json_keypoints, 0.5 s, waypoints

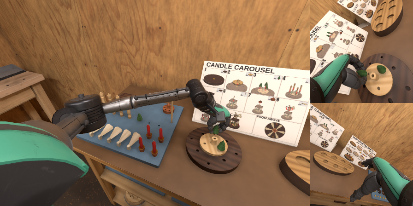R 382 -416 332, 25 0 -97, 97 0 25, 96, tips 15 -12 123, 21 106 124, 4 106 125, -13 107 122, -28 104 102. L 557 111 83, 2 2 -100, -80 60 0, 19, tips 15 -30 124, 24 -64 125, 6 -64 125, -10 -43 56, -22 -42 51. Base. Head 36 32. Camera 109 53 509, 64 50 -58, 59 -80 -5
{"right": {"points": [352.0, -415.2, 447.9, 326.3, -415.8, 317.1, 438.5, -415.4, 346.5], "thumb": [15.0, -12.0, 123.1], "index": [21.1, 105.6, 124.2], "middle": [4.0, 106.2, 125.3], "ring": [-12.5, 106.7, 121.6], "little": [-28.1, 104.4, 102.2]}, "left": {"points": [554.8, 108.2, 203.4, 541.5, 122.3, 83.3, 572.4, 98.9, 83.4], "thumb": [15.1, -30.0, 124.2], "index": [23.9, -63.7, 125.4], "middle": [5.5, -63.7, 125.0], "ring": [-9.8, -43.2, 56.1], "little": [-21.9, -41.7, 50.8]}, "base": [0.0, 0.0, 0.000], "head": [0.636, 0.557]}

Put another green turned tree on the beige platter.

{"right": {"points": [351.5, -414.8, 448.2, 325.8, -415.3, 317.4, 438.0, -415.0, 346.8]}, "left": {"points": [559.1, 102.7, 197.6, 550.3, 111.7, 77.7, 569.3, 97.4, 77.6], "thumb": [16.1, -38.9, 122.2], "index": [22.9, -58.7, 124.4], "middle": [6.5, -58.7, 124.0], "ring": [-10.0, -42.6, 56.0], "little": [-21.3, -41.3, 51.1]}, "base": [-0.1, 0.0, 0.000]}
